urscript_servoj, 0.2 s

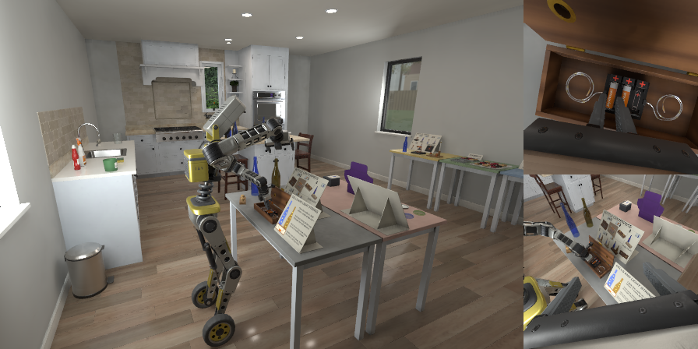R joints 58 125 -33 113 -24 71 -57, 304 -358 534, 53 59 -61, 81 -57 14, 110. L joints 53 15 -87 93 -143 88 79, 416 27 52, 28 10 -96, 0 -99 -11, 17. Torso joints 449. Base. Camera -366 -1578 777, 40 88 -26, 91 -42 0
servoj([1.0102, 2.1740, -0.5785, 1.9708, -0.4139, 1.2383, -0.9952]) # right
rq_move(0) # right
servoj([0.9310, 0.2701, -1.5227, 1.6245, -2.4889, 1.5306, 1.3758]) # left
rq_move(215) # left
set_torso([0.449])
set_base([0.000, 0.000, 0.0000])

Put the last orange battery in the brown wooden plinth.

servoj([1.0100, 2.1739, -0.5785, 1.9718, -0.4143, 1.2373, -0.9948]) # right
servoj([0.9883, 0.3306, -1.4841, 1.7105, -2.4033, 1.5829, 1.3011]) # left
rq_move(199) # left
set_base([0.000, 0.000, 0.0002])
